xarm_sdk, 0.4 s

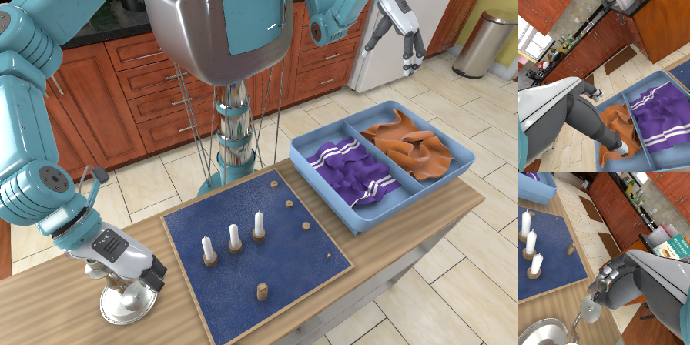R 431 -562 211, 0 0 -100, 95 31 0, 20, tips 15 29 124, 24 64 125, 7 63 125. L 448 126 372, 0 0 -100, -100 0 0, 96, tips 15 12 123, 21 -106 124, 4 -106 125. Base. Camera 702 -559 713, -46 46 -75, 69 72 2
right.set_servo_cartesian([430.6, -562.2, 210.6, 180.0, -0.1, 108.3])
right.set_gripper_position(179)
right.move_thumb(15.1, 28.7, 123.9)
right.move_index(24.4, 64.4, 125.2)
right.move_middle(6.6, 63.4, 125.5)
left.set_servo_cartesian([447.8, 126.4, 371.9, -180.0, 0.0, -90.0])
left.set_gripper_position(850)
left.move_thumb(15.1, 12.0, 123.1)
left.move_index(21.2, -105.7, 124.2)
left.move_middle(4.1, -106.2, 125.3)
base.move(0.0, 0.0, 0.0)

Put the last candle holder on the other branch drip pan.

right.set_servo_cartesian([420.6, -594.1, 214.1, 180.3, 0.1, 114.5])
right.set_gripper_position(42)
right.move_thumb(16.0, 48.1, 117.8)
right.move_index(22.7, 55.4, 122.1)
right.move_middle(5.7, 54.0, 121.2)
left.set_servo_cartesian([448.0, 126.5, 371.8, -180.0, 0.0, -90.0])
